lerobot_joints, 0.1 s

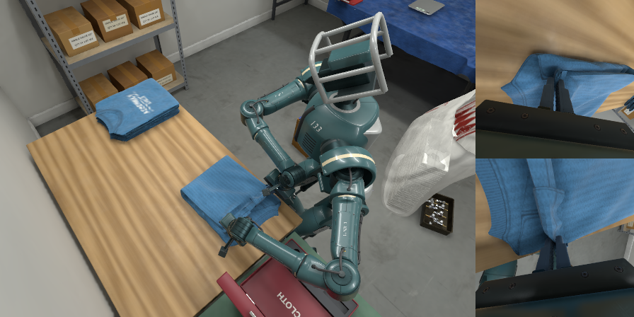R joints 83 -23 -99 96 -105 108 73, 257 119 843, 31 -28 -91, 66 -62 42, 6. L joints 82 79 -96 116 -83 55 -103, 409 280 840, 19 -41 -89, 66 -62 42, 6. Torso joints 327. Base. Camera 389 737 1871, -1 -60 -80, -100 1 0
{"right_j1.pos": 82.6, "right_j2.pos": -23.0, "right_j3.pos": -99.3, "right_j4.pos": 96.4, "right_j5.pos": -105.2, "right_j6.pos": 108.3, "right_j7.pos": 72.8, "right_grip.pos": 6, "left_j1.pos": 82.0, "left_j2.pos": 79.2, "left_j3.pos": -96.0, "left_j4.pos": 116.3, "left_j5.pos": -83.2, "left_j6.pos": 55.0, "left_j7.pos": -103.1, "left_grip.pos": 5, "t1.pos": 327.3, "forward.pos": 0.0, "left.pos": 0.0, "turn_left.pos": 0.0}

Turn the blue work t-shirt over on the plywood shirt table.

{"right_j1.pos": 75.0, "right_j2.pos": -23.1, "right_j3.pos": -96.5, "right_j4.pos": 95.3, "right_j5.pos": -112.6, "right_j6.pos": 115.0, "right_j7.pos": 70.4, "right_grip.pos": 4, "left_j1.pos": 80.7, "left_j2.pos": 81.7, "left_j3.pos": -96.4, "left_j4.pos": 116.2, "left_j5.pos": -81.5, "left_j6.pos": 52.2, "left_j7.pos": -107.4, "left_grip.pos": 6, "t1.pos": 328.6, "forward.pos": 0.1, "left.pos": 0.0, "turn_left.pos": 0.0}
